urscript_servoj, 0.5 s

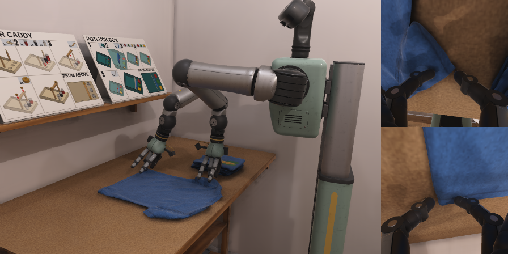R joints 88 4 -113 68 -57 -12 75, 661 9 827, 35 3 -94, 14 99 9, 28, tips 0 -24 145, 23 103 129, 0 22 146, -23 103 129. L joints 96 0 -118 112 -66 -3 -78, 359 -4 829, 1 8 -100, -13 -99 -8, 27, tips 0 23 144, 23 -103 129, 0 -22 146, -23 -99 132. Torso joints 735. Base. Camera -13 1366 1363, 33 -92 -22, -94 -34 4
servoj([1.5373, 0.0623, -1.9730, 1.1912, -1.0034, -0.2021, 1.3055]) # right
rq_move(198) # right
set_thumb([0.000, -0.024, 0.145]) # right
set_index([0.023, 0.103, 0.129]) # right
set_middle([0.000, 0.022, 0.146]) # right
set_ring([-0.023, 0.103, 0.129]) # right
servoj([1.6836, 0.0043, -2.0565, 1.9598, -1.1602, -0.0601, -1.3611]) # left
rq_move(200) # left
set_thumb([0.000, 0.023, 0.144]) # left
set_index([0.023, -0.103, 0.129]) # left
set_middle([0.000, -0.022, 0.146]) # left
set_ring([-0.023, -0.099, 0.132]) # left
set_torso([0.735])
set_base([0.000, 0.000, 0.0000])

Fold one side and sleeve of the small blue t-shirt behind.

servoj([1.5283, 0.0587, -1.9767, 1.1789, -0.9951, -0.2033, 1.2983]) # right
rq_move(199) # right
set_index([0.023, 0.102, 0.130]) # right
servoj([1.6765, 0.0011, -2.0617, 1.9536, -1.1566, -0.0659, -1.3636]) # left
set_thumb([0.000, 0.024, 0.144]) # left
set_middle([0.000, -0.021, 0.146]) # left
set_ring([-0.023, -0.103, 0.128]) # left
